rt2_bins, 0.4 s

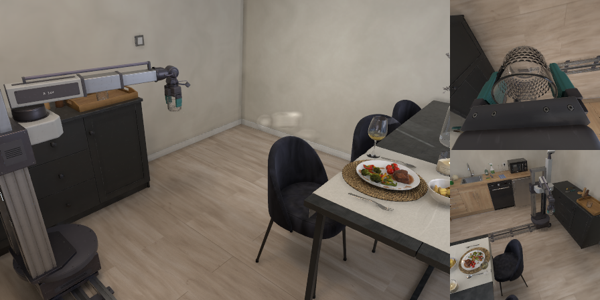R 775 -160 145, 0 0 -100, 0 -100 0, 81. Base. Camera -405 -1707 786, 65 62 -44, 69 -72 0

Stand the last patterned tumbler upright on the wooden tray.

0 121 155 128 128 128 128 61 128 128 128
